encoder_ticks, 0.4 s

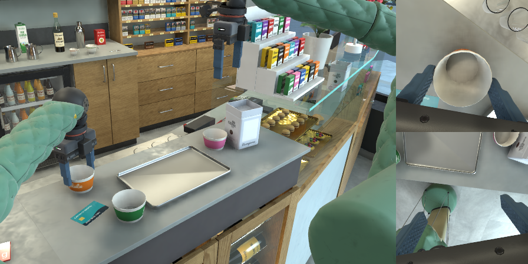R joints 9 127 22 108 135 -103 28, 504 -474 346, 0 0 -100, 0 -100 0, 110. L joints 107 1 -95 69 -73 91 -113, 826 -233 47, 0 0 -100, 0 -100 0, 78. Torso joints 655. Camera 162 366 609, 40 -80 -45, -88 -46 4
2145,3489,2296,3274,3585,874,2364,110,3265,2064,962,2835,1222,3084,765,78,655

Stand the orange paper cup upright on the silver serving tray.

2146,3488,2295,3274,3585,874,2364,110,3285,2046,979,2830,1237,3104,783,74,655
